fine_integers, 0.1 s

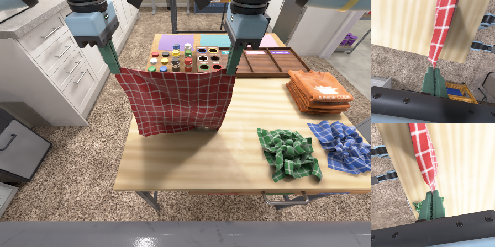R 535 -113 1056, -1 1 -100, 100 0 -1, 2. L 537 176 1059, -1 0 -100, -100 0 1, 2. Base. Head 0 53. Camera 199 0 1270, 61 0 -80, 0 -100 0
53547,-11325,105631,-22146,-22160,-2,207,53687,17603,105885,22159,-22134,-70,206,0,0,0,-3,9210

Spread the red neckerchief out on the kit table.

56242,-11323,107131,-22182,-22186,-25,0,56182,17500,107185,22199,-22162,-46,0,10,-17,0,-3,9212
